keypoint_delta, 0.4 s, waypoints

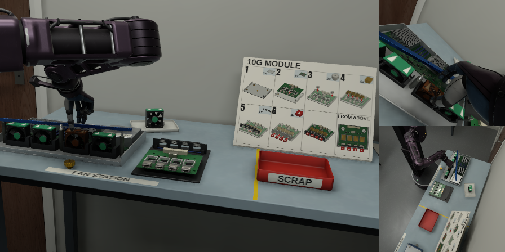R -299 356 1060, 0 100 0, 19 0 98, 43, tips 12 11 105, 20 67 105, 5 68 105, -8 34 55, -18 32 50. Base. Camera 447, 2 31 95, 100 -5 0

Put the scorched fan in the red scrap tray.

R500529500499500500499500500t500500500i500500500m500500500r500500500l500500500 B500500500
